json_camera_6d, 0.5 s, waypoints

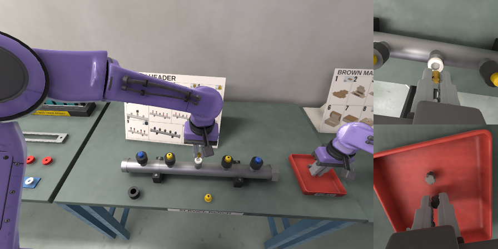R 489 177 644, 0 70 72, 100 6 -5, 11. L 41 93 560, 0 69 72, 100 6 -5, 11. Base. Head 5 46. Camera 619, 0 -69 -72
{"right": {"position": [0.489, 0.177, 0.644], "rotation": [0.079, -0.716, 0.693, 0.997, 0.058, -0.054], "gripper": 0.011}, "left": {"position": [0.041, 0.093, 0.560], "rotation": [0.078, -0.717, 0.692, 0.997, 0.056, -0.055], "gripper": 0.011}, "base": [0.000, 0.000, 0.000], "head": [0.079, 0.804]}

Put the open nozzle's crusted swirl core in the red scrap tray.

{"right": {"position": [0.489, 0.181, 0.649], "rotation": [0.081, -0.723, 0.686, 0.997, 0.059, -0.057], "gripper": 0.000}, "left": {"position": [0.041, 0.095, 0.563], "rotation": [0.080, -0.719, 0.690, 0.997, 0.059, -0.054], "gripper": 0.000}, "base": [0.000, 0.000, 0.000], "head": [0.079, 0.804]}
